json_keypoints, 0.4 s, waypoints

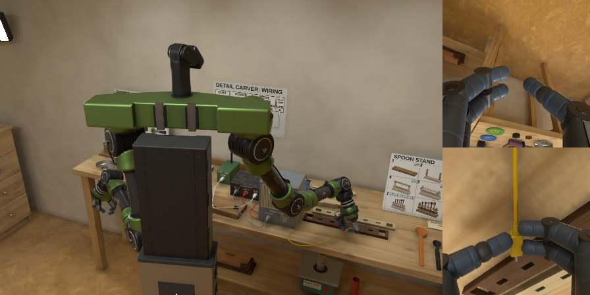R 446 -669 882, 13 -6 -99, 79 61 6, 6, tips 0 -12 127, 12 10 130, -12 12 130. L 327 449 988, 31 3 -95, -9 100 0, 15, tips 0 17 145, 12 -16 146, -12 -16 146. Base. Camera -1168 -281 2030, 90 12 -42, 13 -99 0
{"right": {"points": [430.3, -661.6, 1001.0, 435.7, -677.1, 881.4, 455.9, -661.5, 883.1], "thumb": [0.0, -12.0, 127.0], "index": [11.5, 9.9, 130.0], "middle": [-11.5, 11.6, 130.2]}, "left": {"points": [289.5, 445.2, 1101.9, 325.2, 466.1, 987.9, 328.3, 431.0, 987.9], "thumb": [0.0, 16.6, 145.1], "index": [11.5, -15.9, 146.4], "middle": [-11.5, -15.6, 146.4]}, "base": [0.0, 0.0, 0.000]}

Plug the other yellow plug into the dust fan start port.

{"right": {"points": [391.6, -555.7, 1049.8, 403.1, -568.0, 930.5, 414.6, -551.7, 931.6], "thumb": [0.0, -3.3, 122.2], "index": [11.5, 2.8, 126.4], "middle": [-11.5, 4.1, 126.3]}, "left": {"points": [289.2, 445.6, 1101.8, 324.9, 466.7, 987.8, 328.1, 431.0, 987.8], "thumb": [0.0, 16.8, 145.2], "index": [11.5, -15.6, 146.3], "middle": [-11.5, -16.1, 146.3]}}
